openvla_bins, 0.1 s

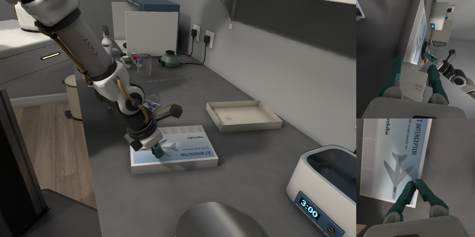R -53 83 595, 28 65 70, 58 47 -67, 0. L -168 -40 742, 68 68 -29, 19 -55 -82, 53. Camera 1215, 7 -85 -53

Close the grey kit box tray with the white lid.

129 129 128 128 124 126 0 127 129 126 128 126 127 188
